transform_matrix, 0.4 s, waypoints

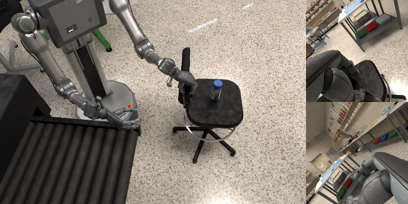R 759 -47 1048, 29 94 -18, 96 -29 0, 44, tips 18 25 148, 25 87 149, 5 87 149, -15 88 145, -33 90 130. L 760 314 945, 2 3 -100, -61 -79 -4, 23, tips 18 -36 147, 25 -75 149, 4 -79 149, -15 -80 145, -34 -79 130. Camera 1396 -335 2145, -48 30 -82, 61 79 -7
right matrix: 0.051 0.956 0.288 0.759 0.168 -0.292 0.941 -0.047 0.984 0.000 -0.176 1.048; gripper: 0.044; thumb: 0.018 0.025 0.148; index: 0.025 0.087 0.149; middle: 0.005 0.087 0.149; ring: -0.015 0.088 0.145; little: -0.033 0.090 0.130
left matrix: 0.788 -0.615 0.016 0.760 -0.615 -0.788 0.033 0.314 -0.007 -0.036 -0.999 0.945; gripper: 0.023; thumb: 0.018 -0.036 0.147; index: 0.025 -0.075 0.149; middle: 0.004 -0.079 0.149; ring: -0.015 -0.080 0.145; little: -0.034 -0.079 0.130

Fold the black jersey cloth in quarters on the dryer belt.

right matrix: 0.051 0.957 0.287 0.759 0.167 -0.292 0.942 -0.048 0.985 0.000 -0.175 1.048; middle: 0.005 0.086 0.149; little: -0.032 0.090 0.130
left matrix: 0.790 -0.613 0.021 0.780 -0.614 -0.789 0.031 0.297 -0.003 -0.037 -0.999 0.945; thumb: 0.018 -0.037 0.148; index: 0.025 -0.075 0.150; middle: 0.005 -0.077 0.149; ring: -0.015 -0.077 0.145; little: -0.033 -0.078 0.130
